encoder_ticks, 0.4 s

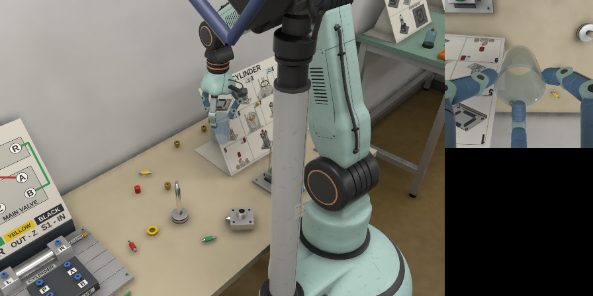R joints -1 10 112 0 53 -68, 424 7 248, 1 1 -100, 36 93 1, 50, tips 0 -36 146, 32 19 147, -22 12 146. Torso joints 320. Base. Camera -405 609 916, 64 -47 -61, -60 -80 0
2039,2159,3326,2051,2654,1269,50,0,-36,146,32,19,147,-22,12,146,320,0,0,2048

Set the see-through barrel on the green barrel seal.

2178,2071,3427,2061,2649,1124,35,0,-29,145,24,13,145,-14,9,143,320,0,0,2048
